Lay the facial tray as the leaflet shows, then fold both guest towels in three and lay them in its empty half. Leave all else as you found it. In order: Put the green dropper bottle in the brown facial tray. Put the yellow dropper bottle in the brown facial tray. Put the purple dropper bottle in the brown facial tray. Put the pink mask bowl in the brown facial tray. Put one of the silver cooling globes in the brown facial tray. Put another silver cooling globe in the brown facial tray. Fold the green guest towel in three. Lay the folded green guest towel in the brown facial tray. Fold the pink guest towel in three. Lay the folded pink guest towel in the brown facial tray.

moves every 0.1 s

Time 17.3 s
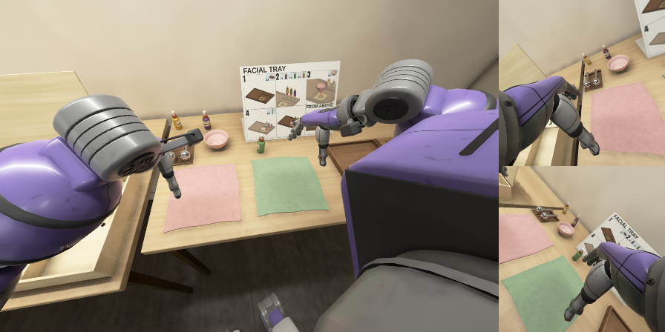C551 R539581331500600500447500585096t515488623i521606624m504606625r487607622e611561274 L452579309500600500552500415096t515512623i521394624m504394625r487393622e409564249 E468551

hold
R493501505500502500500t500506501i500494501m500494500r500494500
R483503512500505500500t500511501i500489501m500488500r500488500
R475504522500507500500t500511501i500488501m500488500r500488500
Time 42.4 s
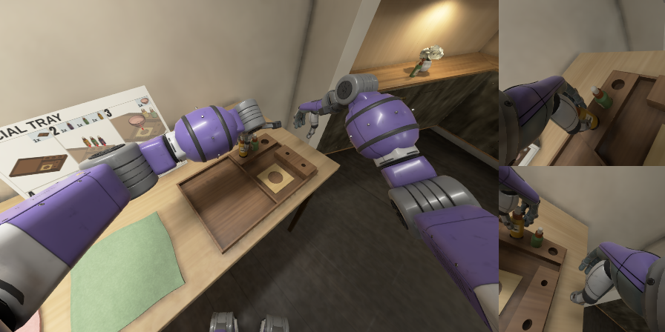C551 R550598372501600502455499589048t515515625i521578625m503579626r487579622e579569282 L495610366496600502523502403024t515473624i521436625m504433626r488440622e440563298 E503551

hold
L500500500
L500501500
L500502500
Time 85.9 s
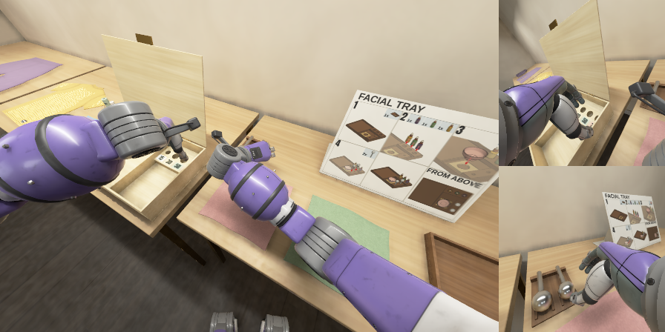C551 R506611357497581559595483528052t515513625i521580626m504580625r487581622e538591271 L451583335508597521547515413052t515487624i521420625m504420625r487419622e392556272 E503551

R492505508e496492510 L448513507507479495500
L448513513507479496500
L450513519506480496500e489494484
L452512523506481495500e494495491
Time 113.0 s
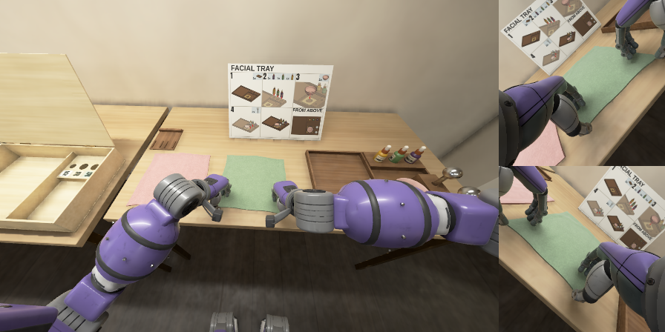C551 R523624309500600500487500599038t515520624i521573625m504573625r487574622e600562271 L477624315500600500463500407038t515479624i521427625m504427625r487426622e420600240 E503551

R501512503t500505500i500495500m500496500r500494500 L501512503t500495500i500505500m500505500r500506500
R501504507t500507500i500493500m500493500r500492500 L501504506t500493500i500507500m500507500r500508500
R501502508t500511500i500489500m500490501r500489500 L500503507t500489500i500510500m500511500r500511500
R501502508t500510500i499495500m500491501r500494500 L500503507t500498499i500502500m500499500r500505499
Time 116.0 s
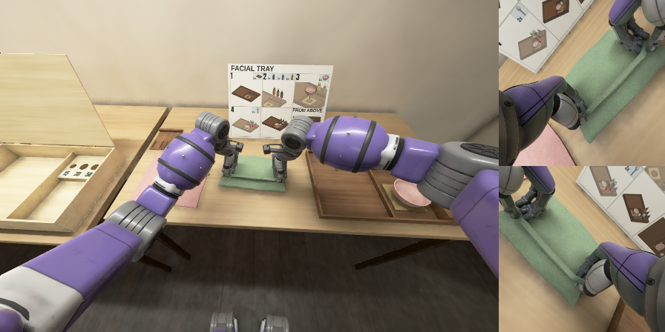C551 R526624337505592461489539591005t516539623i521558625m504559625r487556622e585554287 L481624343485592463466460415003t516460622i521441625m504441624r487443622e440588280 E503551

R501497507t498487502i500510501m500509500r501508499 L501497508t499515502i500491501m500491501r500492499
R501488507504500500500i500507500r500507500 L501488506504500498500r500493500
R501479508508500501500t500498500i500501500m500500501r500503500 L501479507508500497500t500503500i500499500m500499500r500496500
R503478517513500502500t501495500i500504500m500504500r500507500e510489498 L501478517512500495500t500505500i500495500m500495500r500493500
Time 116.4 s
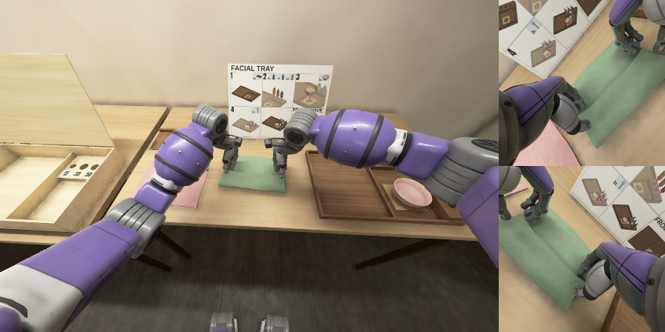C551 R527618342504595469489531594025t515527625i521567625m504567626r488566621e586552287 L481618347488595471465469412026t515473624i521433626m504433625r487433621e440587281 E503551

R505483529517500502500t500494500i500506500m500506500r500508500e507492499 L503484529515500494500t500506500i500494500m500494500r500493500
R506493539517500502500t500494500e501500500 L505494539516500494500
R506501543516500502500e496506501 L505501544516500494500
R505505535513500502500e494507501 L503504536513500495500
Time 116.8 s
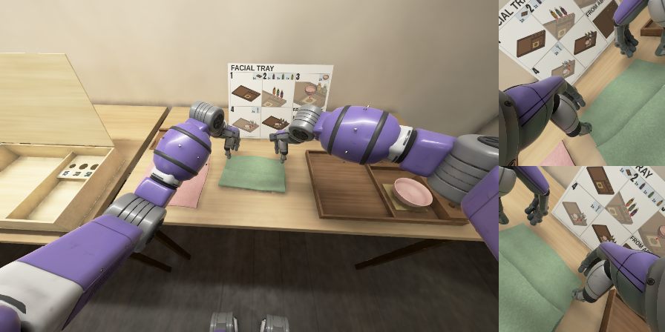C551 R529615359501600493488508599038t515521624i521573625m504573625r488574621e587550287 L484616364497600493463492407037t515479624i521427626m504427625r487426621e440585283 E503551

R503504525510500501500 L502503526510500496500
R501502514506500501500 L501501514
L501501504502500499500
hold
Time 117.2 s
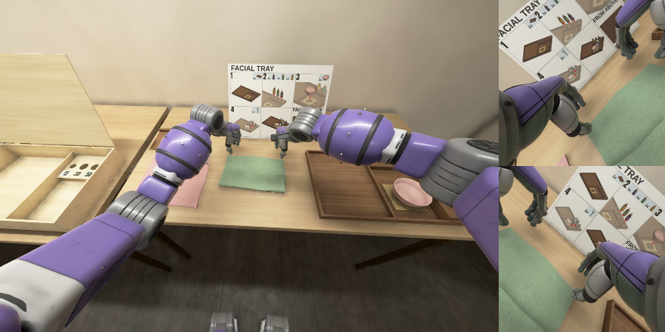C551 R530616364500600500488500599038t515521624i521573625m504573625r488574621e585552287 L484616370500600499463499407038t515479624i521427626m504427625r487426621e442584284 E503551

hold
R499513496 L498512496
R499525493 L497523493
R499528494 L498527494
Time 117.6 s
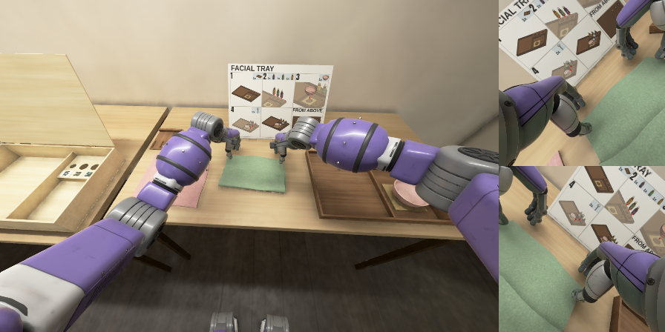C551 R530623362500600499488501599038t515521624i521573625m504573625r488574621e585555286 L484623368500600499463500407038t515479624i521427626m504427625r487426621e441586281 E503551

R500521498501500500500t500504500i500497500m500497500r500498500 L500522497501499500500t500497500i500504500m500503500r500502500
R499513496t500506500i500495500m500495500r500495500 L500514495t500494500i500506500m500505500r500505500
R499504493t500508500i500493500m500492500r500493500 L500504493t500492500i500508500m500507500r500507500
R499503492t501499500i500489500m500489500r500489500 L499504492t501502500i500511500m500511500r500511500
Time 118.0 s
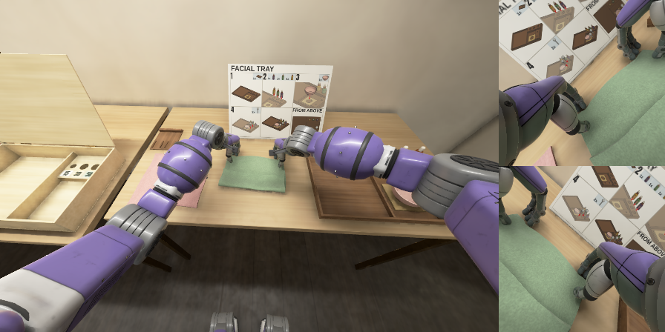C551 R529627361500600500488500599028t513526624i521568625m504568626r488569621e585558286 L484627367500600500464500407027t513474624i521433626m504432625r487431621e441589279 E503551

R500503492t502503499i500498499m500499499r500493500 L499504492i500507500m500505500r500510500
R500503495t502510498i500495499m500498499r500494500 Li500506500m500506500r500505500
Rt502516496i500493497m500498498r500497500 Lt502498500i500503499m500500499r500505500
Rt502515496m500496499 Lt502491499i500506498m500502499r500504500
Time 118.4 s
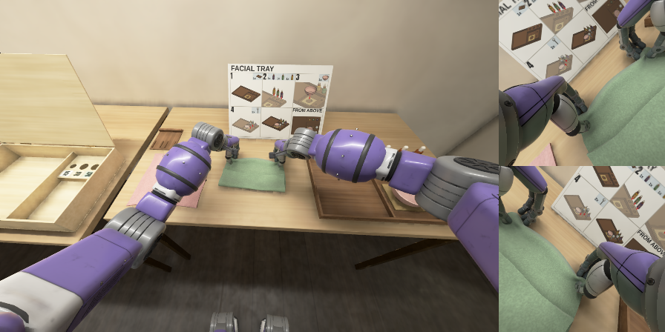C551 R529627359500600500488500599007t515538621i521559624m504562624r488560621e586559285 L483627365500600500464500407018t514473623i521442625m504439625r487441622e440590277 E503551

Ri499495498m500497499 L500503499t502484497i500508497m500503498r500504500
Rt501506498i499496499m500497499r500499500 Lt502484496i500507497m500504498
Li500506498m500504499r500502500
Ri500495499r500499500 Lt501491497i500506498r500502500
Rt500506499m500498500r500498500 Lm500503500r500502500
Rm500497500 Li499507498m500503500r500502500
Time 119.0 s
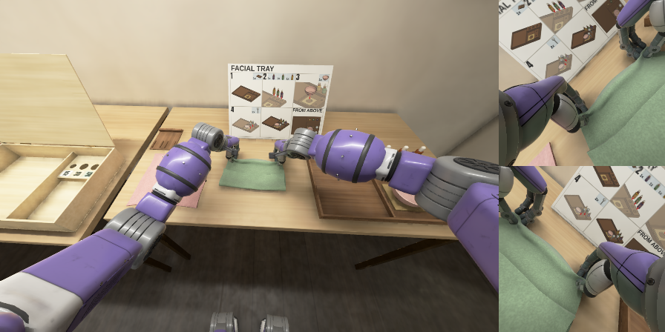C551 R529627359500600500488500599004t516541621i521559624m504561624r488558621e586559284 L483627364500600500464500407004t516463622i521446624m504443624r487446622e440590277 E503551

Ri500494498 Lt501490498r500502500
R500496497t500507498i500493498m500496499r500498500e503495501 L500497497t501490497i499508497m500503499r500502500
R499488492 L499488492t501489497m500504499r500502500
R498480487501500500500i500492498 L498480487501500500500t501489496i500510497r500502500
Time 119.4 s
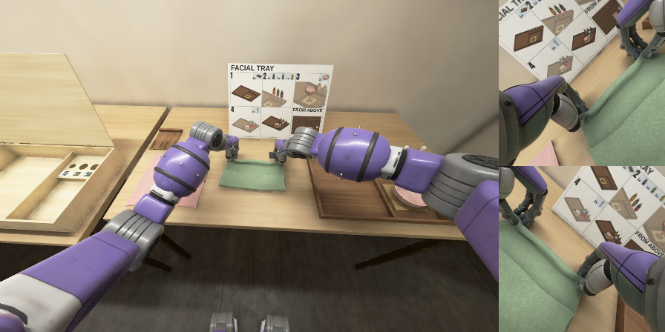C551 R529624356500600500488500599003t516542622i521559624m504559625r488556621e587557284 L483624362500600500464500407002t516463622i521446624m504445624r487449622e439591276 E503551

R498475482504500500500t500508497m501496499r500499500 L497474482504500499500r500502500
R498478477508500501500 L496477477508500497500t501488496m500503499
R497484473513500502500r500499500 L496484472512500495500m500504499r500502500
R497493470516499502500t500509497i499492497m500496498r500499500 L496493470515500494500t501487496i499510497
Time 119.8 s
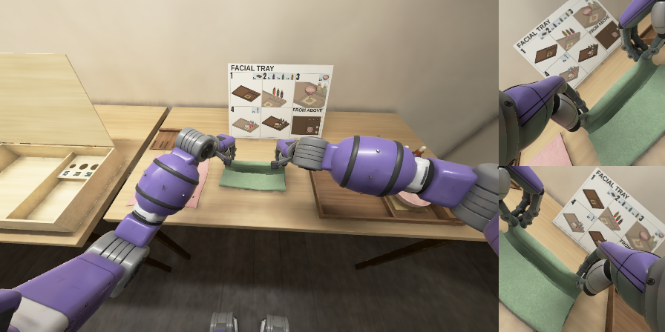C551 R528615346499599516488484598002t517542622i521559625m504559625r488555621e595557278 L482615352505599515464516408002t516463623i522447625m504446624r487451622e432595266 E503551

R497503470517499502500e515516477 L495502470516500494500
R497510472515500502500i499491497 L496510472514500494500t501486496i498511496r500501500
R497514475512500502500 L497515476511500495500m501504498r500501500
R498516480509500501500r500499500 L497516482508500497500
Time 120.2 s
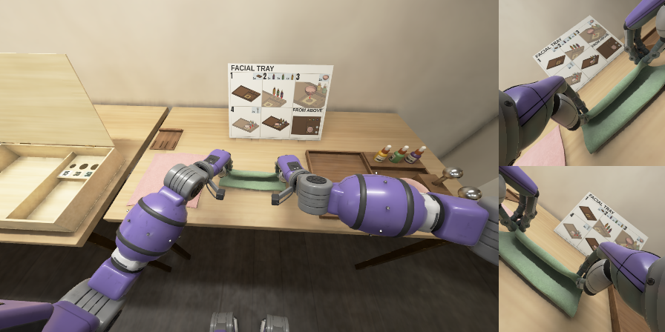C551 R526619335496593536488464592002t516543622i521559625m504559625r488555621e600564269 L480619341513593534466536413001t515463623i521447626m504447624r487452622e426601246 E503551

R498516486505500501500m500495498 L498515487t501485495i499512496m500504499r500501500
R499512491t500506498i500492498m500497499r500501500 L499511491502500499500t501488495i500510496m500503499r500499500
R499507493t499497501i500498499m500501500r500506500 L499506493t500497498i500500498m500496500r500492501
R500502493t499487502i500505500m500507500r500512500 L499501493500500500500t500507501i500487501m500488501r499484501
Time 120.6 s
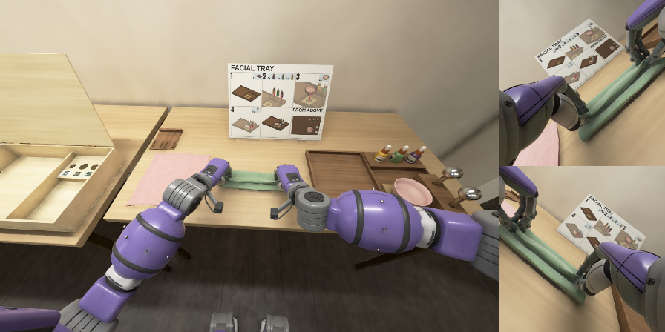C551 R526623332495592539489461591004t516540622i521559625m504559625r488558621e600569265 L480622337514592537467539414003t516463623i521445625m504445624r487448622e424603238 E503551

R500500493t499485502i500508500m500508500r500511500 L500499492t499510501i500487500m500487501r500483500
R499492493498498499500t499487502i500508501r500508500 L500493492497500501500t500512502i500487500m500489501r500488500
R499481494494494498500t500494501i500504500m500503500e509480506 L499481494494499502500t500506500i500495499m500495500r501494499
R499478495490491498500t500496500i500503500m500503500r500504500 L499478495491498503500t500502500i500499500
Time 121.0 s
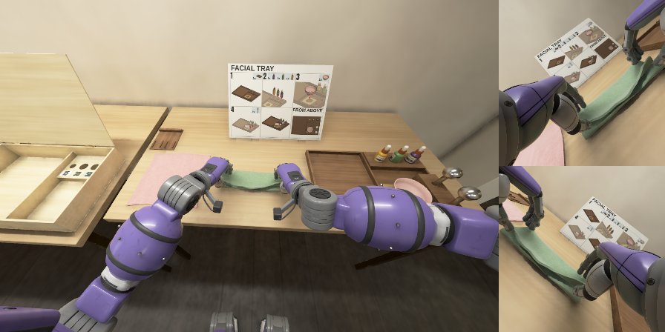C551 R525617329495594533483466593026t515526625i521567625m504567625r488568621e602565265 L479617334512594532467534412027t515474624i521432625m504433625r487433622e424602238 E503551

R499485495489490498500t500492500i500508500m500508500r500508500 L500485495490498504500t500505500i500495500m500495500r500494500
R499493496492492498500t500487500i500513500m500513500r500512500 L501493496492499503500t500511500i500490500m500489500r500489500
R500497498496496499500t500489500i500511500m500511500r500511500 L500497498496499502500t500513500i500487500m500487500r500488500
Rt500493500m500507500 Lt500509500r500491500
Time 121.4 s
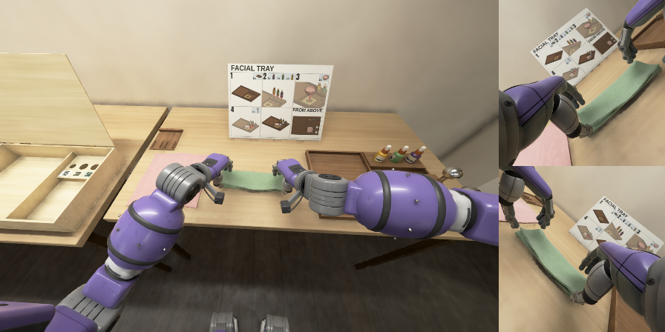C551 R525615327494597523473476593051t515514624i521580625m504580625r488581622e605558267 L479615332508597523468524408050t515485625i521421626m504421625r488421622e425602244 E503551

L500500500i500496500m500496500
hold
R500507501500499500500 L501507501
R500518502500498500500 L501519501499499499500
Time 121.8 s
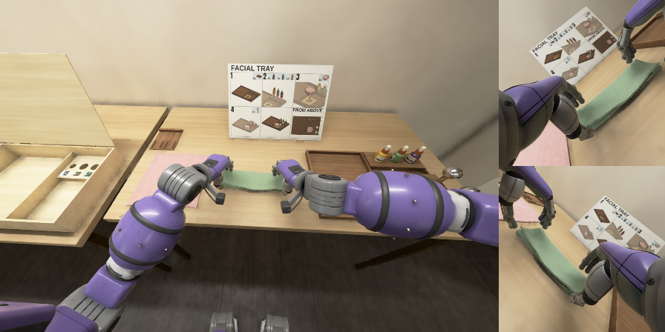C551 R525616327494597523473476593054t515512625i521581625m504581625r488582621e605559267 L479616332507597523468524408054t515488625i521419626m504419625r487418622e426602244 E503551

R499524501 L501525501
R499523501 L500524500
R500518502501500501500t500507500i500495500m500495500r500495500 L500518501502500500500t500494500i500505500m500505500r500505500
R501508504504499502500 L501508504505500499500
